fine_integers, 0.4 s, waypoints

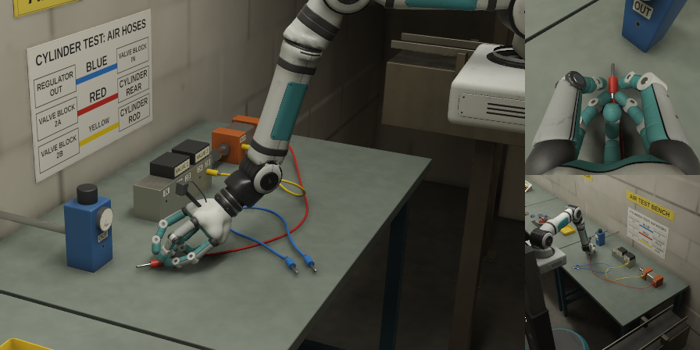R 662 327 17, 55 53 -64, 3 -79 -62, 24, tips 0 -28 146, 27 -9 147, 8 6 146, 12 -17 93, -7 -6 145. Base. Camera -55 1714 826, 33 -87 -37, -93 -37 3
66247,32703,1712,-23762,2089,-7307,2354,0,-2800,14625,2711,-889,14689,834,622,14604,1219,-1699,9333,-722,-567,14516,0,0,0

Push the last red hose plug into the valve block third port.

66219,32488,5298,-23734,2191,-7365,2176,0,-2807,14628,2730,-877,14682,-489,-546,13513,1219,-1693,9324,774,426,13325,4,1,-1
